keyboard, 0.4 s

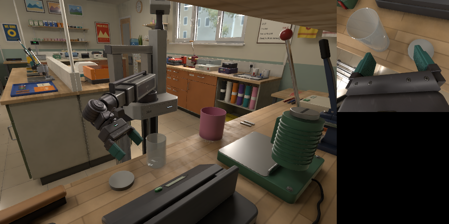R -127 340 531, 73 60 -34, -43 0 -90, 94. Camera 414, 1 36 93, 100 -2 0

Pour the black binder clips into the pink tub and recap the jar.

> a11 f15 s63 i3 e11 j5
